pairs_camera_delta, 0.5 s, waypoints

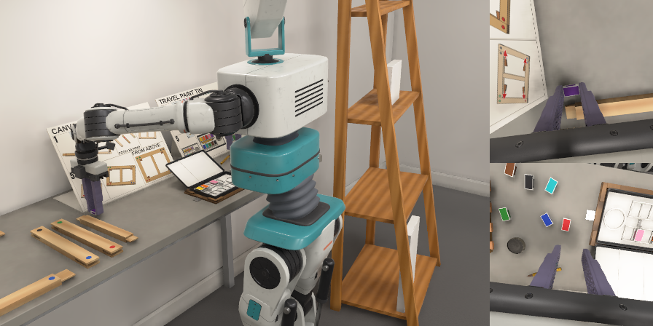R -40 -69 1988, 4 93 35, -64 30 -71, 40. L -482 148 1688, 4 93 35, 80 18 -57, 29. Base. Camera 745, -4 -93 -35

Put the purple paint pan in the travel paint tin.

R: position x=+0 y=+0 z=+0 | L: position x=+14 y=-56 z=-58 rotation rx=+0.1 ry=+0.0 rz=-0.1 grip=-5 | base forward=+0 left=+0 turn_left=+0.0
